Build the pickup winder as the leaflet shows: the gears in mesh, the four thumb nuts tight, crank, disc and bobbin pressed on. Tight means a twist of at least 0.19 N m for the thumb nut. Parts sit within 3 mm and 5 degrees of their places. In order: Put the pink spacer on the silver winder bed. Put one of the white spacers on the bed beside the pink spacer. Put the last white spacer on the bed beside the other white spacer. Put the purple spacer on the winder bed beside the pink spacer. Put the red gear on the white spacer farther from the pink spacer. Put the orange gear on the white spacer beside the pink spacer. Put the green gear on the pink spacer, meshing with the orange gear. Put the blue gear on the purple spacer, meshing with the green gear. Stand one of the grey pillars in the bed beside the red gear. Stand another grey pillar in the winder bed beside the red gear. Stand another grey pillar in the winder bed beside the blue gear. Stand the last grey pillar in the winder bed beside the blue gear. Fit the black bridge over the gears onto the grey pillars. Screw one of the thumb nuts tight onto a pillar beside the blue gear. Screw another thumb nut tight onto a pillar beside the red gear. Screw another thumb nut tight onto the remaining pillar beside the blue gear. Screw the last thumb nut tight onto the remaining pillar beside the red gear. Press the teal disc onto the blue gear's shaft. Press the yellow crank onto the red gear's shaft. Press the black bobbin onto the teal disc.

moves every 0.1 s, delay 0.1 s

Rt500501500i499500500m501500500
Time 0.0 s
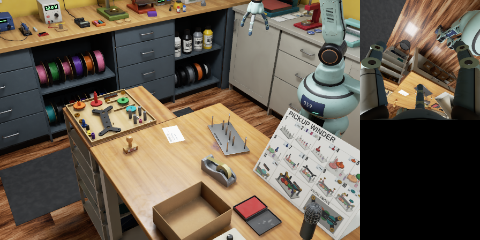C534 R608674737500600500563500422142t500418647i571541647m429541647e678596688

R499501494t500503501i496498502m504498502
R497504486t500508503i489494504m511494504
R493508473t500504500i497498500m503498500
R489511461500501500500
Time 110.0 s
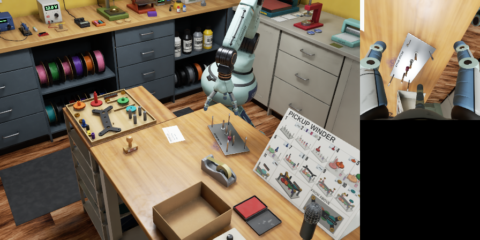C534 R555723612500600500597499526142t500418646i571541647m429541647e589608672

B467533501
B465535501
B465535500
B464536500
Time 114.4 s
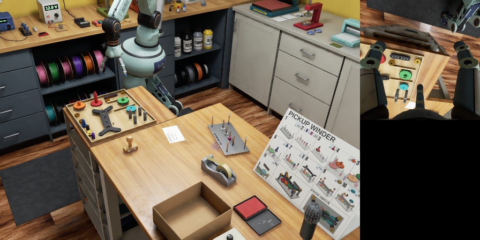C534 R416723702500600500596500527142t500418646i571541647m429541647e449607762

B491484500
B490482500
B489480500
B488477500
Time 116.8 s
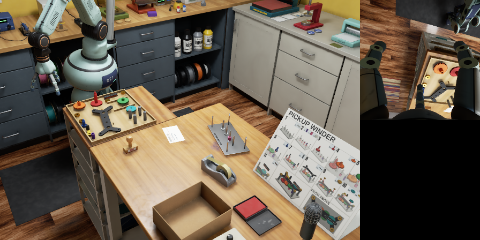C534 R337723651500600500596500527142t500418646i571541647m429541647e371607711

B481465500
B482466500
B483468500
B484469499
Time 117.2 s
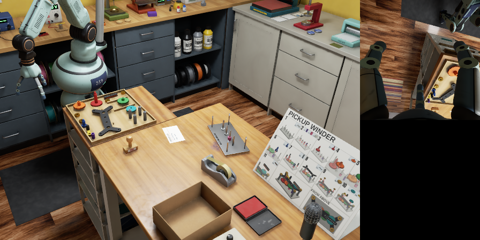C534 R323723641500600500596500527142t500418646i571541647m429541647e357607701

B484471499
B486474500
B487476500
B488478500
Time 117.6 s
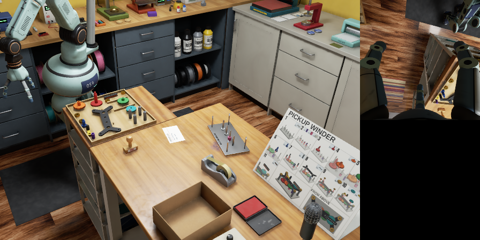C534 R311723634500600500596500527142t500418646i571541647m429541647e345607694

B490481500
B491483500
B492485500
B494488500
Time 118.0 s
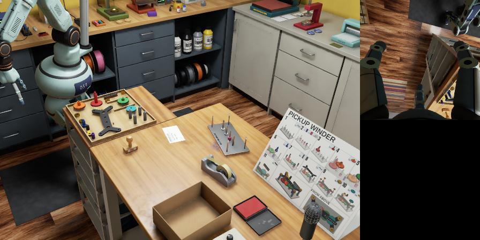C534 R302723628500600500596500527142t500418646i571541647m429541647e337608688

B495491500
B496494500
B498496500
hold
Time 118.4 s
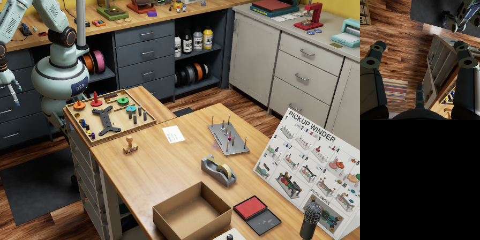C534 R298723626500600500596500527142t500418646i571541647m429541647e332608686

hold
hold
hold
hold
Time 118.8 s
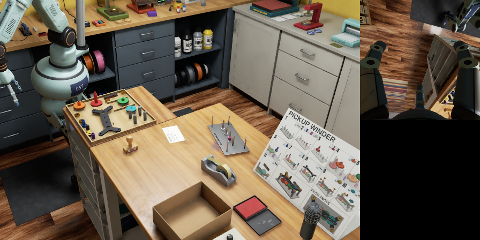C534 R298723626500600500596500527142t500418646i571541647m429541647e332608685

hold
hold
R509501497500502500500t500503501i498499501m502499501
R520501493500504500500t500506502i493496502m507496502
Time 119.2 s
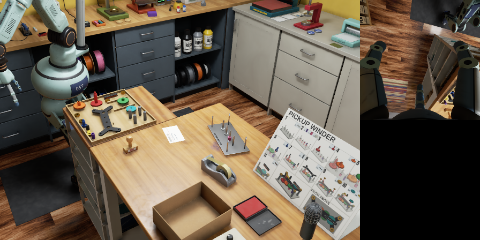C534 R299723625500600500596500526142t500418646i571541647m429541647e332607685

R533501488500507500500t500506500i496498500m504497500
R542501484500509500500t500509499i493496499m507496499
R547502482500510500500t500509499i493496498m507496498
R548502482500511499500t500508500i492495499m508496499
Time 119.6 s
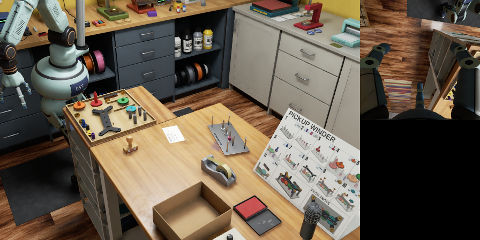C534 R316724619500600500599500514126t500429647i562536647m438536647e340608684

R550502482500511499500t500507500i491495499m509495499
R549502483500510500500t500506500i490494500m510494500
R548501482499510500500t500506500i490494500m510494500
R548501482499510499500t500506500i492495500m508495500
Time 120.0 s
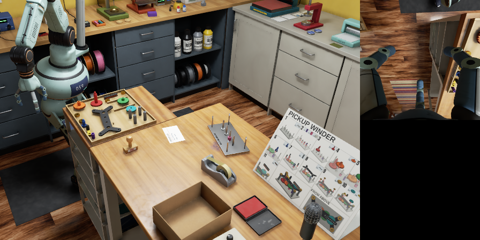C534 R338725611499600500600501497103t500438647i550529647m450529647e348611681

R547502482500510499500t500507500i490494500m510494500
R546502481500511499500t500507500i492495500m508495500
R547501481499511499500t500508500i490494500m510494500
R547501482500510499500t500508500i492495500m508495500
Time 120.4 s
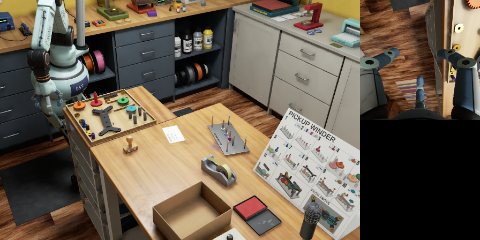C534 R359725604500600500598500481081t500446647i540523647m460523647e356616677

R547501482500510499500t500508500i489494500m510494500
R546502481499510499500t500511500i489494500m510494500
R547501481499510499500t500512500i489494500m511494500
R547500482500510500500t500512500i492496500m511494500
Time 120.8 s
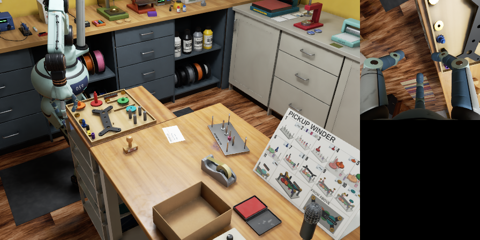C534 R377726597500600500595500468058t500457647i529517647m470517647e362621673

R548501482500510500500t500513500i491495500m510494500
R546503482499510499500t500513500i496497500m505497500
R533507487499506499500t500512500i495497500m504498500
R518511492t500503499i496497499m505497499
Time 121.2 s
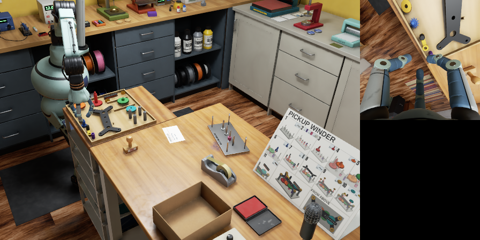C534 R398727589500600500589501454032t500475647i521512647m480511647e372633666

R510512495t500504498i491495497m509495497
R510512496t500503499i498499499m502499499
R511512497t500507499i496498498m504498498
R510511497t500501501i503502502m496503502
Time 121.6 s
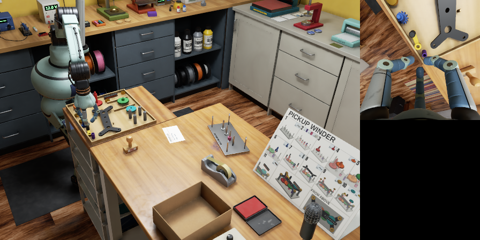C534 R402732587500600500589500454021t500479646i515509645m485508645e374637664

R505508498
R501504499
hold
R500502500m499500500
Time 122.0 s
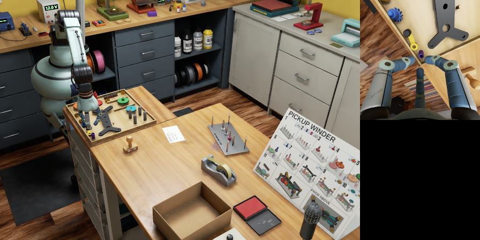C534 R404734587500600500589500454025t500479646i518510647m482511647e375641663

hold
hold
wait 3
R501504499
R501509499
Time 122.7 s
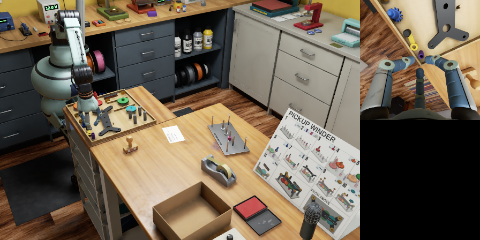C534 R404735587500600500589500454026t500479646i518510647m482511647e375641662

R502512499
R502512498
R501511498
R500511499
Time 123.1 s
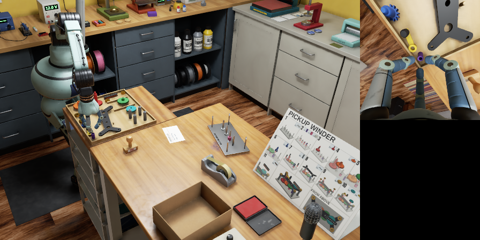C534 R404739586500600500589500454026t500479646i518510647m482511647e376643661

R500510500
R500510500
R500510501
R500510501
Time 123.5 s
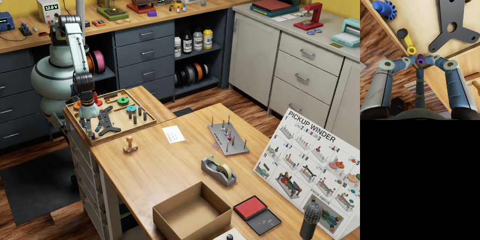C534 R404744586500600500589500454026t500479646i518510647m482511647e376646660

R500506501
R500502500
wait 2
Rt500505500i495497500m505497500
hold
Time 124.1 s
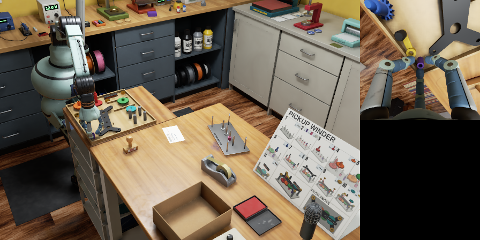C534 R404747586500600500589500454026t500479646i518510647m482511647e376647660

Rt500505500i495497500m505497500
Rt500505500i495497500m505497500
Rt500505500i495497500m505497500
Rt500501500i497498500m503498500
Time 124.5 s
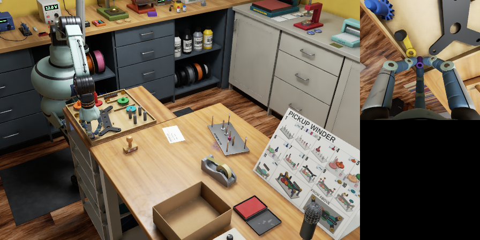C534 R404747586500600500589500454014t500485647i513507647m487508647e376647660

Rt500503498i494497496m506497496
Rt500508496i489494493m511494493
Rt500511494i485492491m514492491
Ri487492492
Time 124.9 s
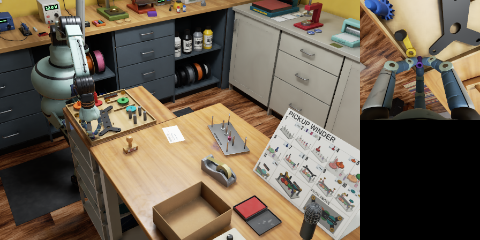C534 R404747586500600500589500454011t500486647i511506647m489507647e376647660

hold
hold
R500498500
R500496500
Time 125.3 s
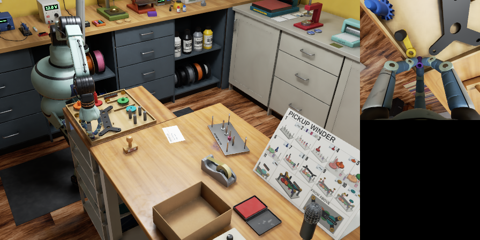C534 R404746586500600500589500454010t500486646i511506647m489507646e376647660

R500494499
R500492499
R500491499
R500490500
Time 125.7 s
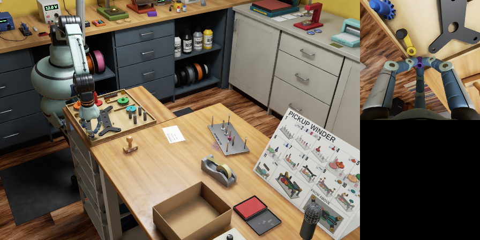C534 R404743586500600500589500454010t500486646i511506647m489507646e376646660

R500483500
R500476500
R500474500m512491492
R496477499
